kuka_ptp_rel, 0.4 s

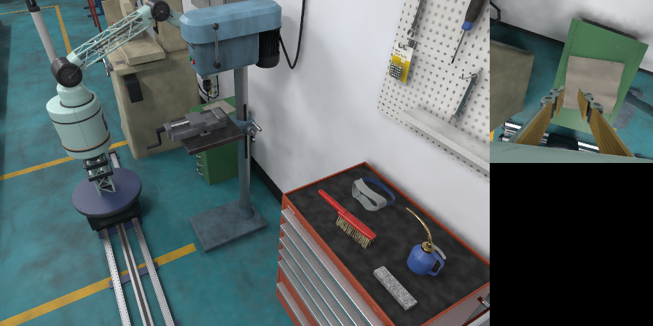R joints -9 66 75 0 40 0, 952 153 114, -2 0 -100, 17 -98 0, 36. Torso joints 155. Base. Camera 146 -2104 1405, 33 69 -65, 90 -44 -2

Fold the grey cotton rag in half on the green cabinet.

PTP_REL {A1 0.00, A2 1.79, A3 -1.60, A4 0.00, A5 -0.18, A6 0.00}
